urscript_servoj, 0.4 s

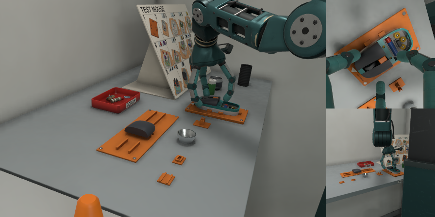R joints 57 2 97 -26 -76 -154, 199 -306 44, -23 12 -97, -5 99 13, 73, tips 0 -48 150, 35 20 152, -40 23 153. Torso joints 813. Base. Camera 408 441 307, -9 -92 -38, -99 7 8
servoj([1.0006, 0.0387, 1.6994, -0.4451, -1.3272, -2.6929])
rq_move(128)
set_thumb([0.000, -0.048, 0.150])
set_index([0.035, 0.020, 0.152])
set_middle([-0.040, 0.023, 0.153])
set_torso([0.813])
set_base([0.000, 0.000, 0.0000])

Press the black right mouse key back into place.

servoj([1.0138, 0.0452, 1.7087, -0.4382, -1.3354, -2.7120])
rq_move(133)
set_thumb([0.000, -0.043, 0.155])
set_middle([-0.041, 0.024, 0.152])
set_base([0.000, 0.000, -0.0004])
